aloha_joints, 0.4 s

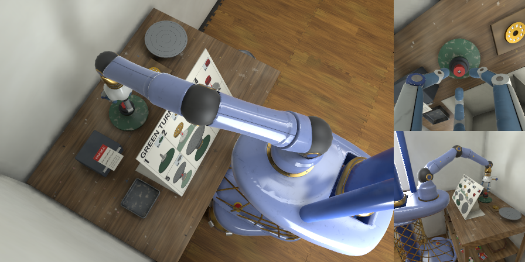R joints -27 60 -35 68 33 62 140, 639 94 123, 0 0 -100, -85 -52 0, 45, tips 0 -31 147, 26 15 147, -26 15 146. Torso joints 556. Base. Camera 228 406 1231, 12 -29 -95, -88 -48 4
[-0.480, 1.039, -0.602, 1.191, 0.582, 1.079, 2.437, 0.31, 0.000, -0.031, 0.147, 0.026, 0.015, 0.147, -0.026, 0.015, 0.146, 0.556, 0.000, 0.000, 0.000]

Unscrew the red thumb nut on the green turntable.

[-0.474, 1.065, -0.591, 1.196, 0.592, 1.048, 2.430, 0.32, 0.000, -0.031, 0.147, 0.027, 0.016, 0.147, -0.027, 0.015, 0.147, 0.555, 0.000, 0.000, 0.000]
